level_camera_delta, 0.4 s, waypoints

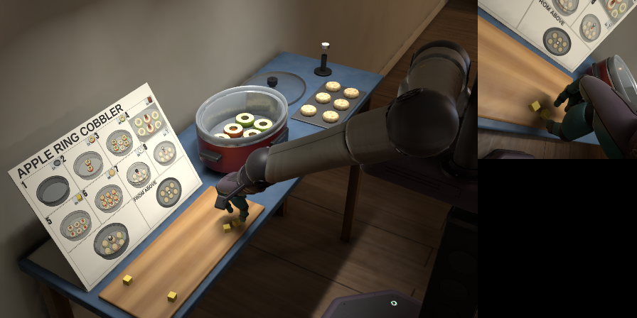R -19 839 931, 13 98 12, -68 0 74, 15, tips 15 26 124, 15 68 126, 6 43 74, -10 40 66, -22 39 59. Base. Camera 890, -1 59 81, 100 2 0

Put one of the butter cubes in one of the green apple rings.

R501519499500501500499t500500500i499500500m500500500r500500500l500500499
